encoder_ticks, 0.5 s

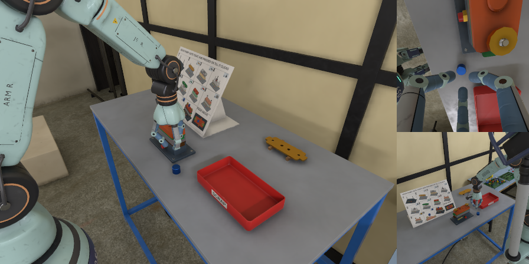R joints -20 16 114 -3 45 54, 401 148 103, 0 -1 -100, 86 -52 1, 26, tips 0 -23 145, 17 10 144, -18 10 144. Torso joints 307. Base. Camera 185 -496 568, 37 76 -53, 89 -46 -4
1815,2228,3348,2010,2557,2659,26,0,-23,145,17,10,144,-18,10,144,307,0,0,2048

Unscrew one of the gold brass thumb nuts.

1703,2256,3191,2007,2690,3232,37,0,-26,147,23,13,147,-23,13,147,307,0,0,2048
